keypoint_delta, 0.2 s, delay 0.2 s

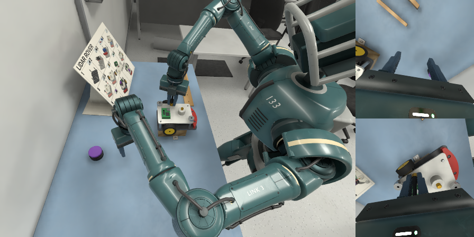R 40 546 564, 0 100 0, 97 0 -25, 14. L -90 553 321, 0 100 0, -85 0 -53, 70. Base. Camera 675, 9 75 65, 99 -12 0

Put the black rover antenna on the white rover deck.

R500500500485500504514500496 L500500500 B500500500
